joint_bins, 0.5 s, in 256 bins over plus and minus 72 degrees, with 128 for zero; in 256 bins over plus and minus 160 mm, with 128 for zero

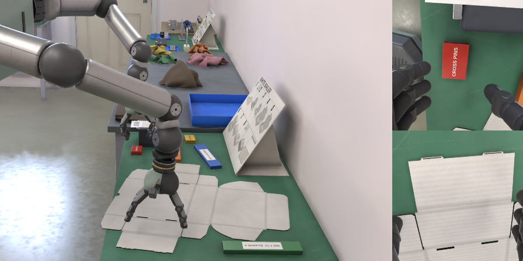R joints 83 19 -115 59 -67 11 -47, 599 -194 63, -10 -1 -99, -99 0 10, 126, tips 0 -75 145, 23 74 147, 0 74 147, -23 74 147. L joints 87 66 -118 111 -61 -12 -38, 411 368 80, 0 0 -100, 99 17 0, 62, tips 0 40 145, 23 -39 147, 0 -39 147, -23 -39 147. Torso joints 797. Base. Camera 831 -1364 758, -11 93 -35, 99 13 4

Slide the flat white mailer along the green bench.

128 128 128 128 128 128 128 255 128 128 128 128 128 128 128 128 128 128 128 128 128 122 130 125 127 130 130 139 128 131 128 128 124 128 128 124 128 128 124 128 128 128 128 128
